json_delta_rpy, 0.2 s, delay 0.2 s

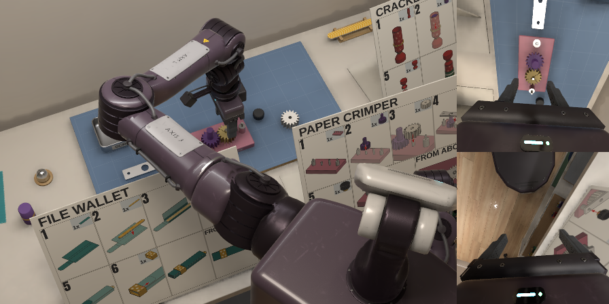R 374 42 912, 0 0 -100, 0 100 0, 110. L 384 528 895, 0 0 -100, 51 86 0, 60. Base. Camera -363 -91 2345, 40 33 -85, 61 -79 -2

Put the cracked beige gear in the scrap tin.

{"left": {"position": {"x": -0.2, "y": 0.4, "z": -1.1}}}
